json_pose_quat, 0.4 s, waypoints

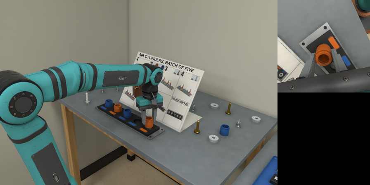R 437 165 57, 0 0 -100, -100 0 0, 39. Base. Camera 12 -708 664, 35 83 -43, 92 -39 1
{"arm": {"position": [0.437, 0.165, 0.057], "rotation": [0.002, -0.708, 0.706, -0.001], "gripper": 0.039}, "base": [0.000, 0.000, 0.000]}

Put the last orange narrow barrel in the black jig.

{"arm": {"position": [0.437, 0.166, 0.038], "rotation": [0.001, -0.709, 0.705, -0.001], "gripper": 0.030}}
